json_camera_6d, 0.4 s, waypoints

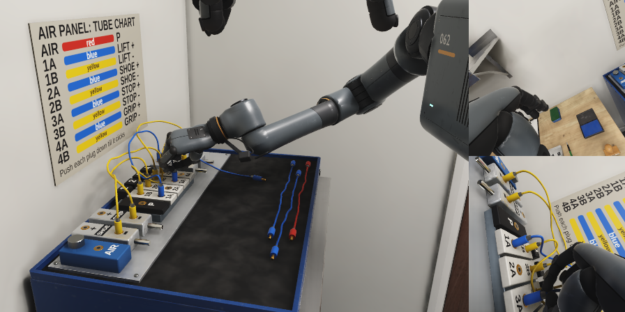R -152 32 1024, -49 65 58, -83 -15 -53, 0, tips 14 40 105, 24 51 107, 6 45 64, -14 43 56. L 46 -102 302, 0 94 35, 100 1 -1, 96, tips 17 13 122, 29 -106 123, 6 -107 125, -18 -107 121. Base. Camera 453, 0 -94 -35
{"right": {"position": [-0.152, 0.032, 1.024], "rotation": [0.255, 0.746, -0.615, -0.833, -0.153, -0.531], "gripper": 0.000, "thumb": [0.014, 0.040, 0.105], "index": [0.024, 0.051, 0.107], "middle": [0.006, 0.045, 0.064], "ring": [-0.014, 0.043, 0.056]}, "left": {"position": [0.046, -0.102, 0.302], "rotation": [0.011, -0.354, 0.935, 1.000, 0.006, -0.009], "gripper": 0.096, "thumb": [0.017, 0.013, 0.122], "index": [0.029, -0.106, 0.123], "middle": [0.006, -0.107, 0.125], "ring": [-0.018, -0.107, 0.121]}, "base": [0.000, 0.000, 0.000]}

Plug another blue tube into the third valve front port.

{"right": {"position": [-0.152, 0.038, 1.027], "rotation": [0.260, 0.744, -0.615, -0.840, -0.140, -0.524], "gripper": 0.000, "thumb": [0.019, 0.048, 0.101], "index": [0.023, 0.041, 0.101], "middle": [0.006, 0.045, 0.063], "ring": [-0.013, 0.043, 0.056]}, "left": {"position": [0.042, -0.102, 0.304], "rotation": [0.011, -0.353, 0.936, 1.000, 0.003, -0.010], "gripper": 0.096, "thumb": [0.017, 0.013, 0.122], "index": [0.029, -0.106, 0.123], "middle": [0.006, -0.107, 0.125], "ring": [-0.018, -0.107, 0.121]}, "base": [0.000, 0.000, 0.000]}
